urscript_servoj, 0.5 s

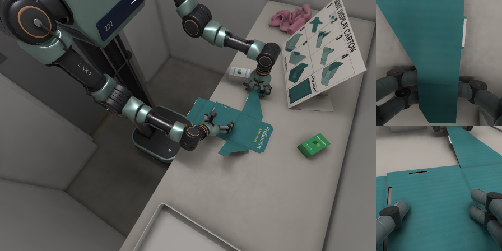R joints 9 -5 71 52 -71 -7, 503 -7 21, 21 80 -56, 98 -19 10, 76, tips 0 -47 146, 12 46 147, -12 46 146. L joints 33 -3 53 -2 -86 1, 581 209 8, 0 -1 -100, -100 0 0, 21, tips 0 19 130, 12 -22 131, -12 -16 131. Torso joints 851. Base. Camera 633 -402 796, -29 35 -89, 87 48 -10
servoj([0.1514, -0.0940, 1.2348, 0.9104, -1.2317, -0.1159]) # right
rq_move(101) # right
set_thumb([0.000, -0.047, 0.146]) # right
set_index([0.012, 0.046, 0.147]) # right
set_middle([-0.012, 0.046, 0.146]) # right
servoj([0.5702, -0.0486, 0.9238, -0.0293, -1.4949, 0.0256]) # left
rq_move(213) # left
set_thumb([0.000, 0.019, 0.130]) # left
set_index([0.012, -0.022, 0.131]) # left
set_middle([-0.012, -0.016, 0.131]) # left
set_torso([0.851])
set_base([0.000, 0.000, 0.0000])

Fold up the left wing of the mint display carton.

servoj([0.1469, -0.0957, 1.2317, 0.9027, -1.2182, -0.1329]) # right
rq_move(103) # right
servoj([0.5555, -0.0446, 1.1004, 0.1373, -1.6499, 0.0321]) # left
rq_move(243) # left
set_thumb([0.000, 0.014, 0.126]) # left
set_index([0.012, -0.013, 0.127]) # left
set_middle([-0.012, -0.007, 0.127]) # left
set_base([0.000, 0.000, 0.0002])
